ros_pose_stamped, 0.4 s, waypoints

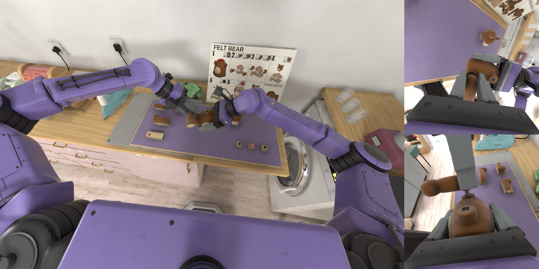R 479 35 149, 0 77 -64, 100 0 0, 79. L 486 85 195, 0 -65 -76, -1 -76 65, 28. Base. Head 6 58. Camera 119 7 618, 53 5 -85, 10 -99 0
right_pose: {position: {x: 0.4794, y: 0.0350, z: 0.1487}, orientation: {x: -0.641, y: -0.641, z: -0.300, w: 0.297}}
right_gripper: {position: 0.0790}
left_pose: {position: {x: 0.4860, y: 0.0849, z: 0.1946}, orientation: {x: 0.939, y: -0.002, z: 0.003, w: 0.345}}
left_gripper: {position: 0.0280}
base: {forward: 0.0000, left: 0.0000, turn_left: 0.000}
head: {pan: 0.101, tilt: 1.014}

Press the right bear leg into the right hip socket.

right_pose: {position: {x: 0.4793, y: 0.0347, z: 0.1493}, orientation: {x: -0.641, y: -0.641, z: -0.300, w: 0.297}}
right_gripper: {position: 0.0690}
left_pose: {position: {x: 0.4859, y: 0.0774, z: 0.1850}, orientation: {x: 0.939, y: -0.002, z: 0.003, w: 0.345}}
left_gripper: {position: 0.0000}
head: {pan: 0.100, tilt: 1.013}
